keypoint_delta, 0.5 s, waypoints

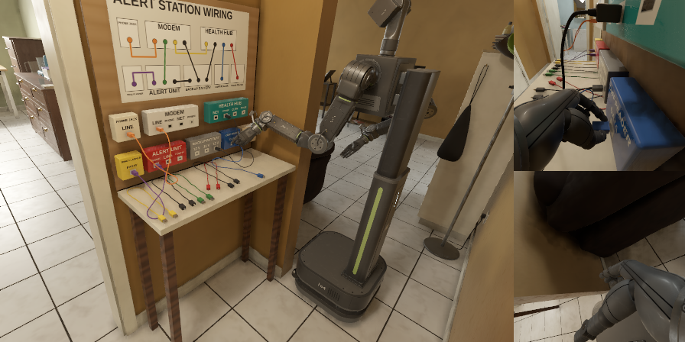R 589 568 1505, -62 33 -72, -38 68 63, 81, tips 13 -10 103, 18 89 104, 3 89 105, -11 90 102, -24 88 86. L -78 474 1280, -57 74 36, 49 -5 87, 1, tips 7 -31 103, 19 -51 106, 5 -38 53, -8 -36 47, -18 -35 43. Base. Camera 1386, 3 44 90, 100 -7 0

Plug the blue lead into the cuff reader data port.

R498499501501502499502503498 L500503509488495491494495498t511484494i497519492m500500500r500500500l501501500 B500500500
